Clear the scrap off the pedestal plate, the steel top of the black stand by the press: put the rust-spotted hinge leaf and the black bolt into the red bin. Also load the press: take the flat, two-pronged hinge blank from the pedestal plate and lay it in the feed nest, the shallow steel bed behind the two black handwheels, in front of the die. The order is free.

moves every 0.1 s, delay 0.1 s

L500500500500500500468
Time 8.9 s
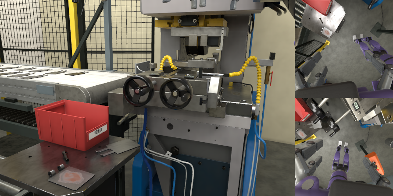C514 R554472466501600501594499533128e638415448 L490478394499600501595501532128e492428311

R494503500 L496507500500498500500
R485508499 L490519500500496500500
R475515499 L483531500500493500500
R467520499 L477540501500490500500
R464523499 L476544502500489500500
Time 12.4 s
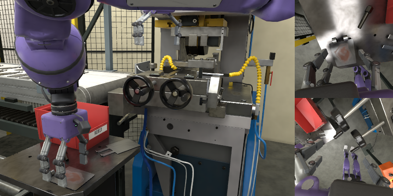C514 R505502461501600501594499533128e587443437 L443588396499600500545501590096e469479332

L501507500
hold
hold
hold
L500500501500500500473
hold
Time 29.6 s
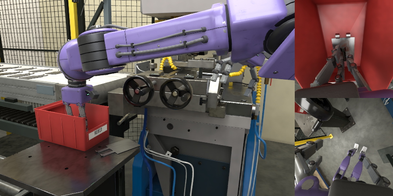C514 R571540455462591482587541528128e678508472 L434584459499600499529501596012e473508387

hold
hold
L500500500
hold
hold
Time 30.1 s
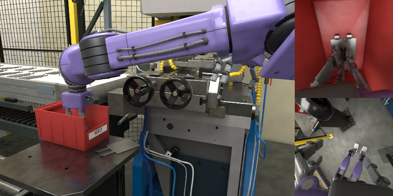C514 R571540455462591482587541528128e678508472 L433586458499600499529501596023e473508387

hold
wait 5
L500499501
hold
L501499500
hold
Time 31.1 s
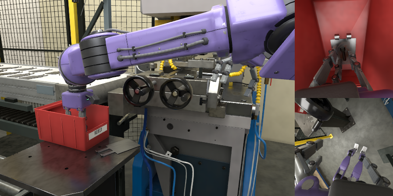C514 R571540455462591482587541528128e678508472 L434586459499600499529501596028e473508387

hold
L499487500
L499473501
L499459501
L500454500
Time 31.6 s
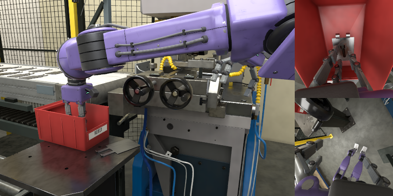C514 R571540455462591482587541528128e678508472 L434575459499600500529501596028e471503385

L501451499500499500500
L504454498500498500500
L507465495500494500500e495481490
L511477491500490499540
L516489488500486499540
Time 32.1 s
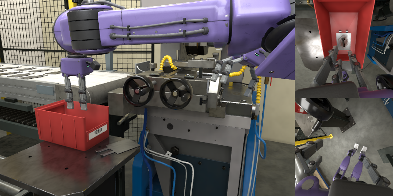C514 R571540455462591482587541528128e678508472 L437554457498600500521500598028e468493379

L520497486500483500540
L522500485499482499540
L523500485499482499540
L522501486500482499540
L521501486500482499540
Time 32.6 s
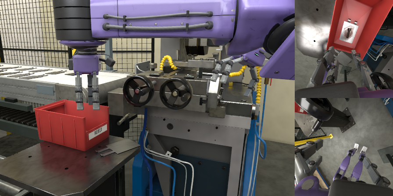C514 R571540455462591482587541528128e678508472 L449553449498600499487501599072e466490368

L521500485500482499522
L522499486500482499500
L522499486500482499500
L522500485500483499500
L521500486500483499500
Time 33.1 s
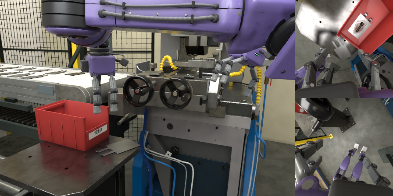C514 R571540455462591482587541528128e678508472 L462553441499600499454500589094e465485358

L520500487499484500500
L517498489499487500500
L512497492500491499500
L506497496500495499500
hold
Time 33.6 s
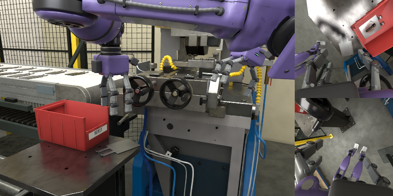C514 R571540455462591482587541528128e678508472 L470552436499600499436500577094e466481353

hold
hold
L500501500
R500499500 L500504500
R500498500e499504504 L500508501e499507502
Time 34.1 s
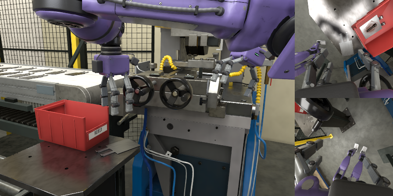C514 R571540455462591482587541528128e678508472 L470552436499600499436501577094e466481354

Re498508507 L500512501e498513502
Re496510510 L500516499499500499500e498516501
Re495510511 L499514500e498514500
Re494513511 L500517499e498516501
Re494513511 L500517500e499515500
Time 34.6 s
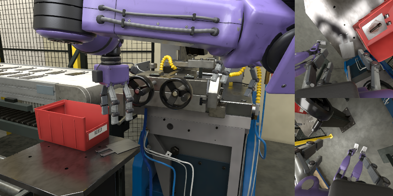C514 R571540455462591482587541528128e676514477 L470561436500600498436502577094e465490354

Re494512510 L500518500e499515500
Re494512509 L500518501e499514501
R500500500e494511508 L500516501e500512500
Re494511508 L500514500e500511500
Re495509506 L500511500e500509499
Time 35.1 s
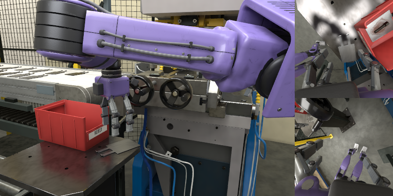C514 R571540455462591483587541528128e672521481 L470571436500600498436502577094e464497355

R499500500e496507504 L500508500501500501500e500507499
R499501500e498504503 L500505500e500505499
L500503500
hold
hold
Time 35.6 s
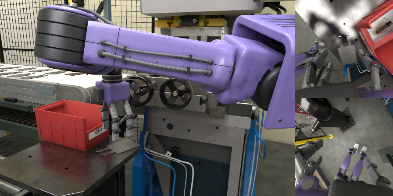C514 R571539455462591483587541528128e671522483 L470573436499600499436500577094e464499354

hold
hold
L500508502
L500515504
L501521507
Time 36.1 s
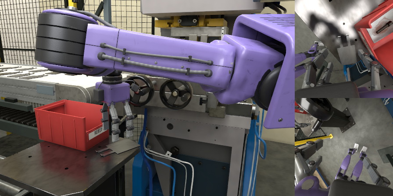C514 R571540455462591482587541528128e671522483 L470576437499600499436501577094e464502355

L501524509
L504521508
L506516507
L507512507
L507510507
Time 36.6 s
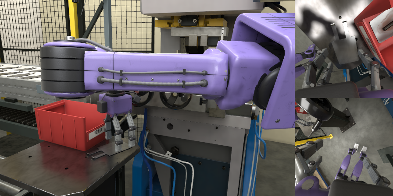C514 R571540455462591482587541528128e671522483 L472586442499600499436501577094e463514360

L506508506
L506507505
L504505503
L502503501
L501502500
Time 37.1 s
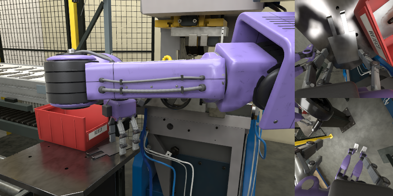C514 R571540455462591482587541528128e671522483 L475589444499600499436500577094e463518362

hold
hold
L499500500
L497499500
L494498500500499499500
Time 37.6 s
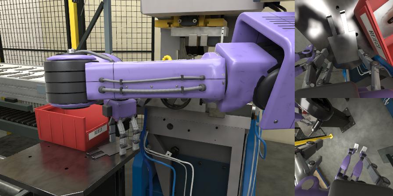C514 R571540455462591482587541528128e671522483 L474589444499600499436500577094e463518362

L493498499500498499500
L494500499500498500500
L495502500500498500500
L497503500
L499503500
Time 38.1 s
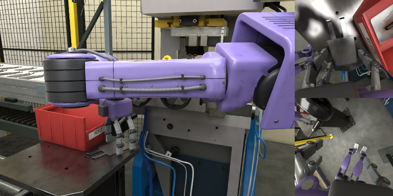C514 R571540455462591482587541528128e671522483 L471589444500600499433501575094e463517361

hold
hold
hold
L500500500500500500475
hold
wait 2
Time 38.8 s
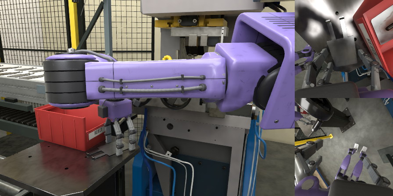C514 R571540455462591482587541528128e671522483 L471589444500600499433501575087e463517361

hold
hold
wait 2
L500500498
L499497495
L498492489
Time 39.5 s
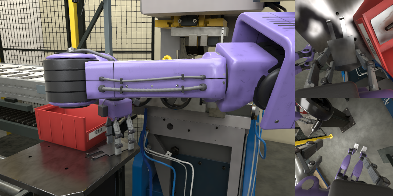C514 R571540455462591482587541528128e671522483 L471589443500600499433501575080e463516360

L497486484
L498475483
L498464486500501500500
L499455491499503500500
L500451496499504500500
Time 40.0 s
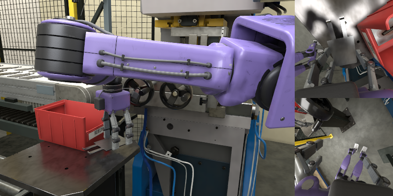C514 R571540455462591482587541528128e671522483 L470576436500600499434500575080e465497353

L500451499500506500500
L500455500500509501500
L499463503499512501500
L498471505499515501500
L496476507499517502500
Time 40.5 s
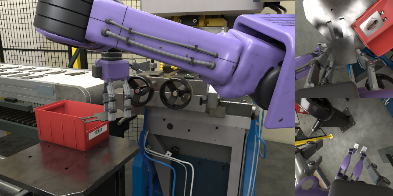C514 R571540455462591482587541528128e671522483 L470552436499600499448500586080e466491353

L495478507499517502500
L496479507500517502500
L496480507500518502500
L496480507500518502500
L497480508499517502500e499503513
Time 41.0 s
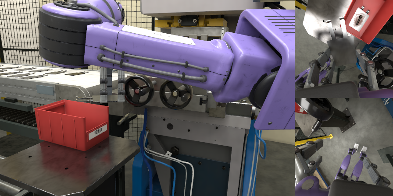C514 R571540455462591482587541528128e671522483 L467541439495600500480500598080e464499359

L497479507499517502500e500498513
L497478507500518502500e500499511
L497478507500518502500e501495511
L496479507500517502500e501495511
L496481506500514502500e501494508
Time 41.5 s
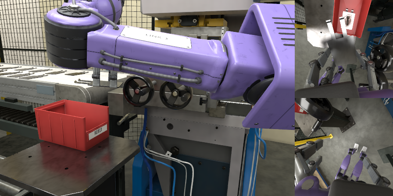C514 R571540455462591482587541528128e671523483 L464529443492600501514501599080e464498366

L497487505500511502500e501494505
L499493503500506501500e501496503
hold
hold
hold
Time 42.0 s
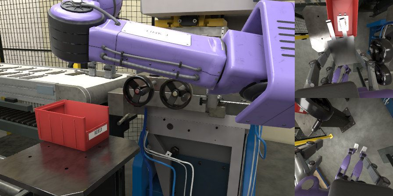C514 R571540455462591482587541528128e671523483 L463524445491600502528501596080e464496368

L504497508500505501500e500502508
L507495518501510501500e501500518
L511494526501513501500e502500523
L513495531501516501500e504497529
L514493533501517501500e506493530
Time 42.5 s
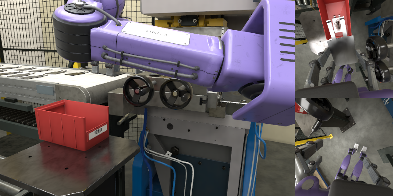C514 R571540455462591482587541528128e671522483 L466522454490599504543501590080e465496378

L513491534501518501500e507493528
L513490535502518502500e508491527
L512492535502518502500e510487528
L512493535501518501500e511490526
L513493534502517501500e511495528
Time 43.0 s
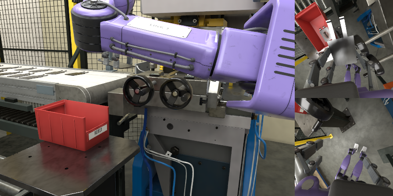C514 R571540455463591482587541528128e671523483 L472518473490599508571501570080e470491394

L517494534502517501500e512499528
L521498534502518502500e513500528
L526501534503518502500e513502527
L529500535504518501500e514501526
L530504534503518501500e516501528
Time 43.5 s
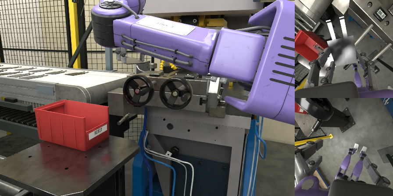C514 R571540455462591482587541528128e671522483 L483517493492599515591501542080e478490410

L530505533503517501500
L530503533503517501500
L529503534503518501500
L530503534503518501500
L531503533503517501500
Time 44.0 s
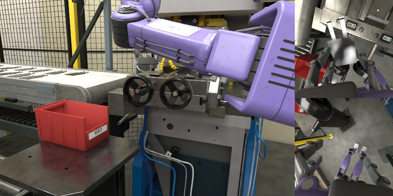C514 R571540455462591482587541528128e671523483 L499519512497598520600501509080e489492426

L531503534503517501500
L531505534503516501500
L533507535503514502500
L534509536503513502500e536499524
L535511537503513502500e541499524
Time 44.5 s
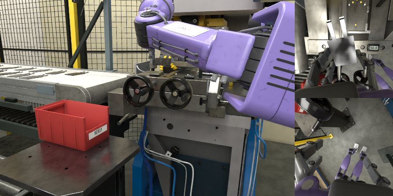C514 R571540455463591482587541528128e671522483 L517522532502597524598504478080e507492441

L534512537504512502500e544500523
L531516532503509503500e544505520
L527515526503506503500
L520517517
L512513511502500501500
